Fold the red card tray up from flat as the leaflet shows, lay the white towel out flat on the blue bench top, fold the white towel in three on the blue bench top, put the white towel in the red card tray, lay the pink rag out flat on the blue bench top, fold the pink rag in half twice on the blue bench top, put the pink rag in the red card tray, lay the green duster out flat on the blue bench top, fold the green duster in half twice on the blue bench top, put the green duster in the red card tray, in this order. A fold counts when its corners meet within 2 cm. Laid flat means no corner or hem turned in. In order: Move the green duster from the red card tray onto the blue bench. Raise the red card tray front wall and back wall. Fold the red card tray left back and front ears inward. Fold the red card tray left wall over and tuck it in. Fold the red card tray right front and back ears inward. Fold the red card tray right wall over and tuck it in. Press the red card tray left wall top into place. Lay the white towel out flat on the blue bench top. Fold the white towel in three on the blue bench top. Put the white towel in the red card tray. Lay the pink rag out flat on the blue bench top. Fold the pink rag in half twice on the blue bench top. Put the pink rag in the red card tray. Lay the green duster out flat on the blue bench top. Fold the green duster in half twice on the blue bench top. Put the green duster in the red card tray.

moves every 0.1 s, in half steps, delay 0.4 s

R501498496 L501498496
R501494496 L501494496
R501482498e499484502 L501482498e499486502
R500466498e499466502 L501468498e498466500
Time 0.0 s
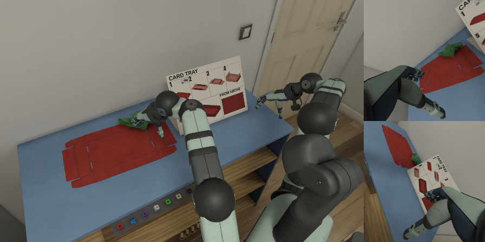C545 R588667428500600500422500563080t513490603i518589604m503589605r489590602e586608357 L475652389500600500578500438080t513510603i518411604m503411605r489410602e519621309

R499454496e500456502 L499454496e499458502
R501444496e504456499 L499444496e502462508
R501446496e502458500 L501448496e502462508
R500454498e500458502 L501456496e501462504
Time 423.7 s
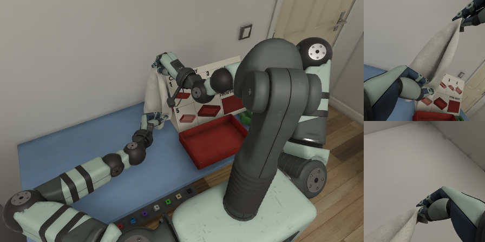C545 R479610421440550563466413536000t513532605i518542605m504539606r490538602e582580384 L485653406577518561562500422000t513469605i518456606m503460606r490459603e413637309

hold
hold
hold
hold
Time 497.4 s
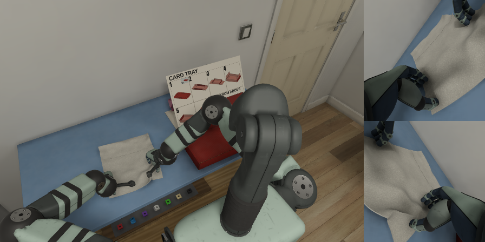C545 R469726403498600503439496579046t512508604i517566605m503568605r489567602e527624383 L429726376498600503546504411046t512492604i518434605m503432605r490433602e411643301

Rt501507500i500498500m500499500r500499500 Lt501491500i500503499m500503499r500502500
Rt502515499i500493499m500495500r500498500 Lt503476496i500511498m500507499r500504500
Rt501503501i500501500m500498500r500500501 Lt501497500i500500501m500502500r500501500
Rt501507500i500498500r500498500 Lt501496500i500501500m500501500
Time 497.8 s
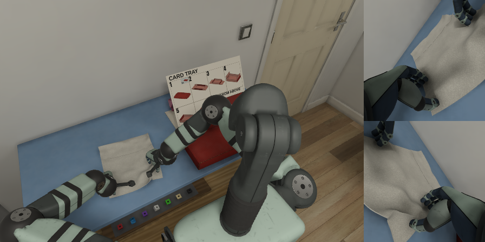C545 R470726403498600503439496579041t512511604i517562605m503566605r489564602e527624383 L429726376498600503546504411043t511491604i518437605m503434605r490435602e411643301

Rt500499501i500505501r500501500 Lt500507502i500493501m500498501r500498500
Lt500507502
Lt500507501
Rt501500500 Lt500508501
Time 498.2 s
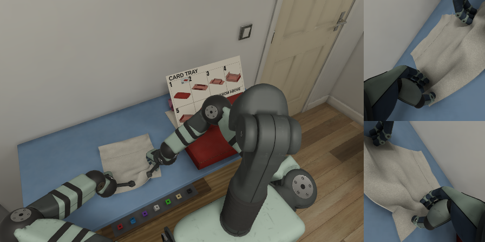C545 R469726403498600503439496579035t512515604i517562605m503564605r489564602e527624383 L429726376498600504546504411029t513480603i518440605m503437605r490437602e411643301

Lt500509501
Rt501501500i500498499m500499500r500499500 Lt500505501i500501500m500502500r500501500
Rt501502500m500500501r500497500 Lt500500501i500502500r500504500
Rt501507499i500496499m500499500r500494500 Lt500502501i500501500m500501500r500501500
Rt500502500i500500501m500498500r500499500 Lt500502501i500501500m500501500r500501500
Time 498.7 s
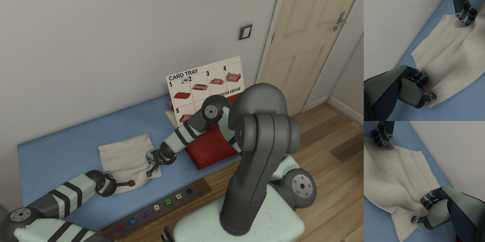C545 R469726403498600503439496579037t512514604i517564605m503564605r489564602e527624383 L429726377498600504546504412034t512482604i518436605m503436606r490436602e411643301

Rt500504500i500499500r500498500 Lt500501501i500501500m500502500r500501500
Rt501509499i500497499m500497499r500497500 Lt501500500i500502500m500501500r500504500
Rt501515498i500492499m500496499 Lt501495499i500504499m500502499r500506500
Lt500499500i500503500m500503500r500502500
Rt501511498i500495499m500496499r500498500 Li500501500m500501500r500502500
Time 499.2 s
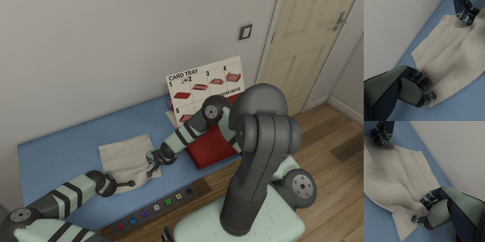C545 R469726403498600503439496579034t512516604i517562605m503562605r489561602e527624383 L429726376498600504546504411030t512481604i518437605m503438605r490438602e411643301

Rt501507499i500495499m500496500r500496500 Lt501495500i500503500m500502500r500502500
Rm500496500r500495500 Lt500500501i500501500r500499500
Rt500501500i500498500 Lt501497500i500503500r500502500
Ri500498500m500498500r500497500 Lt501492498i500505499m500503499r500504500
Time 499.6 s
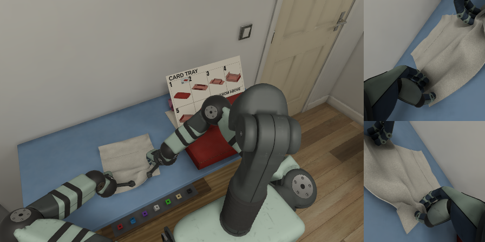C545 R469727403498600504439496579015t513529602i517554604m503558604r489557602e527624383 L429726376498600504546504411026t512480604i518441605m504441605r490442602e411643301

Rt500501500m500498500r500497500 Lt500499500i500502500m500502500r500501500
Rt500499501 Lt500498500m500501500r500502500
Rt500498501i500500501 Lt500504502r500498500
Rt500497502m500500501r500498500 Lt500501501r500501500
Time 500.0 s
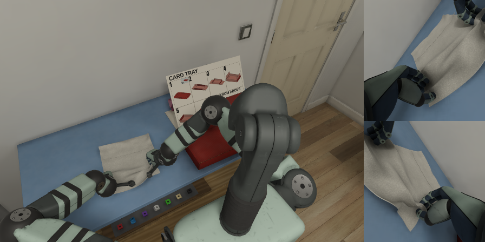C545 R469727403497600504439495579009t513532602i517552604m503555604r489553602e527624383 L429726376498600504546504411022t513478604i518444605m504442605r490444602e411643301

Rt499496502 Lt501496499i500504499m500502500r500503500
Rt499497501m500499500r500498500 Lt500501500i500501500m500500501r500501500
Rt500499501i500499500m500498500r500498500 Li500499500m500499500r500501500
Rt500498501 Lt500497500i500501500m500500499r500502500
Rt500497501 Lt501491498i500504499m500502499
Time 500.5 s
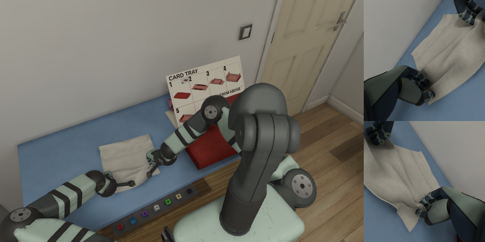C545 R469727403497600504439495579009t513531603i517552605m503553605r489550603e527624383 L429726376498600504546504411019t513476604i518445605m504444605r490446602e411643301

Rt500498501r500498499 Lt501488497i500507498m500503499
Rt500502500i500496499m500498500
Rt500506498i500494498m500497499 Li500504499m500502500r500501500
Lt500496499m500502500r500502500
Rt500504499i500496499r500499500
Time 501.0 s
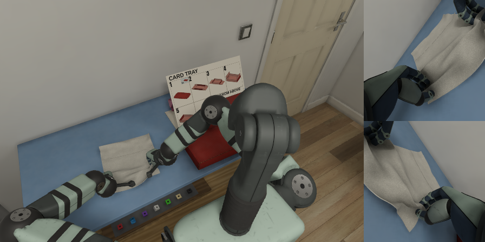C545 R469727403497600504439495579008t513531603i517551605m503552605r489549603e527624383 L429727376498600504546504411012t513471603i518448604m504445604r490448602e411643301

Rt501506498i500494498 Li499503499m500502500
Rt501508497i500493498m500498499r500499500 Lt500496499i499504499r500501500
Lr500501500
Lt501495499m500501500
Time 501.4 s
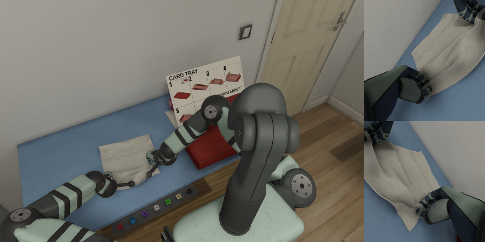C545 R469727403497600504439495579005t513532603i518550605m503550604r489547602e527624383 L429727376498600504546505412003t513465601i518451604m504448604r490450602e411643301

Li500505499m500502500r500502500
Rm500498500r500499500
Lt501495498
Lt501494498i500506499m500502500r500501500
Lr500501500
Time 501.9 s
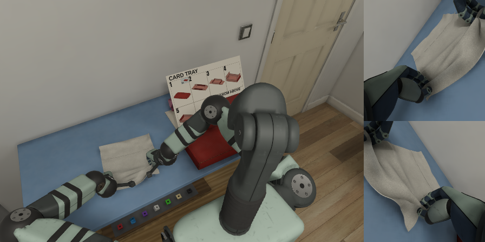C545 R469727403497600504439495579001t513535601i518548604m503549604r489547602e527624383 L429727376498600504546505411002t513465602i517451604m504449604r490452602e411643301

Rt501506498i499494498
Lt501493498i500506498m500502500r500502500
Lt501492497i500507498
R506502499t502511496i500491497m500497499r500499500 L503504497t501487495i500509497m500503499
R506500499 L503500497i499510496
R506496499t502511496m501496499 L503498497t501487494m500503498r500501500
R506494499t502512495i499490496r500498500 L501494498t501487494i499510496m500503499
R503488503m500495498 L500484500
R502480508 L500476506
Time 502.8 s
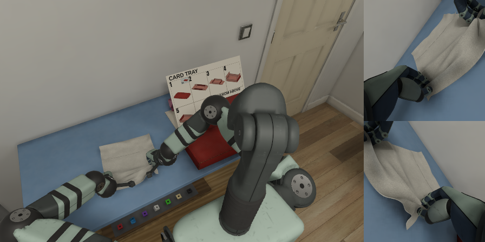C545 R469727403497600504439495579000t513536602i518548605m503548604r489546602e527624383 L429726376498600504546505412000t514464602i518452605m504452604r490455602e411643301

R500476510 L498472509
R498476509 L498472509i499511496r500501500
R499472511501498504500 L496468509504502499500
R501466514502496508500 L497462511508504498500
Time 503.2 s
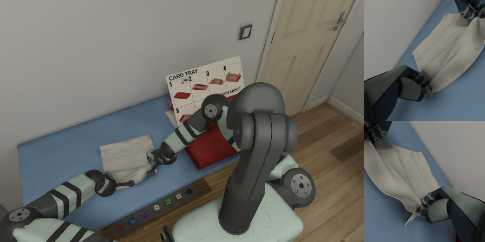C545 R469725404498600504439495579000t513536602i518548605m503548605r489545603e528622383 L429724376498600504546504411000t513463602i518452605m503454603r490456602e411641301

R502464518500496510500e530486519 L498458515510506498500t502487494
R502466518501496512500 L501458518510508498500e496498483
R503470520501494512500 L499458519510508498500
R501470520503494512500 L496458517512506497500
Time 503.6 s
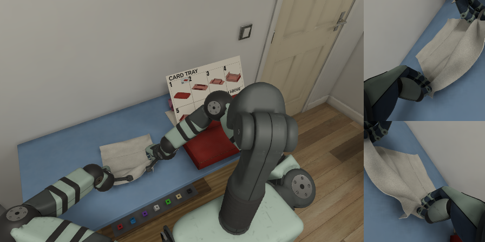C545 R469719406496600504438494578000t513536602i518548605m503548604r489544602e532618383 L427718379499600506545506411000t513463602i517452605m503454603r490456602e411638299

R501478514 L497468513510504498500
hold
R502496500500500502500 L502496500
hold
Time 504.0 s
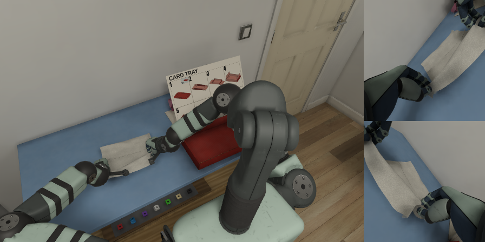C545 R468712411487599505436488576000t513536602i518548605m503548604r489544602e538615387 L427709383501599513541511409000t513463602i517452605m503454603r490457602e410637294

hold
R504500499
hold
R502496501 L502496500
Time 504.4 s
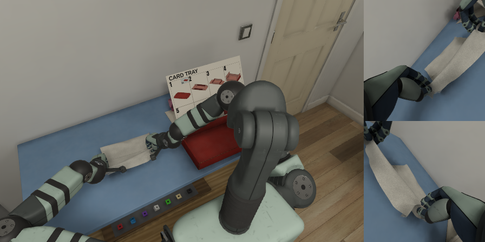C545 R468710412485599506436486575000t513536602i518548605m503548604r489544602e539614387 L426706385502599516540514409000t513463602i517452605m503454603r490457602e410637293

R501478514501500504500 L501480512504502501500
R501456531504498507500 L499458529509504502500
R501446539507498511500 L501444537511504501500
R501444537507500511500 L501440539513504501500
R501442537507500511500 L500438539513504501500
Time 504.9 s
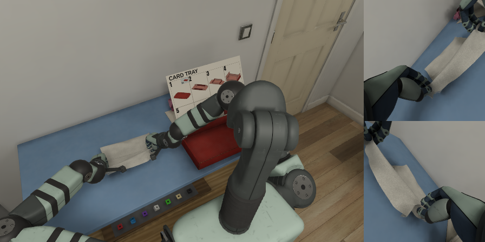C545 R468708413483598506436485575000t513536602i518548605m503548604r489544602e540613387 L426704386502598517539515409000t513463602i517452605m503454603r490457602e410637294

R499444537507500511500 L498436542513504501500
R499448537507500511500 L498438542513504501500
R499450537507498511500 L498442540511504501500e506492517
R499450535506498509500 L497446538511504501500
